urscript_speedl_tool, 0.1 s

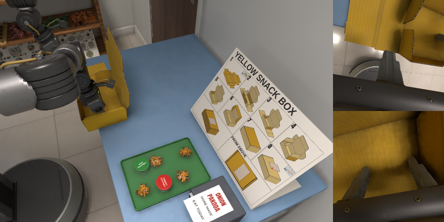R -249 712 593, 20 98 8, 38 0 -92, 70. L -413 624 779, 41 91 -8, 37 -24 -90, 0. Base. Camera 1528, 0 77 64, 100 0 0

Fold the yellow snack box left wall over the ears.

speedl(in_tool([0.000, 0.000, 0.000, 0.00, 0.00, 0.00]), a=5) # right
rq_move(94) # right
speedl(in_tool([-0.099, -0.157, 0.063, -0.33, 0.15, -0.13]), a=5) # left
rq_move(162) # left
set_base([0.000, 0.000, 0.00])
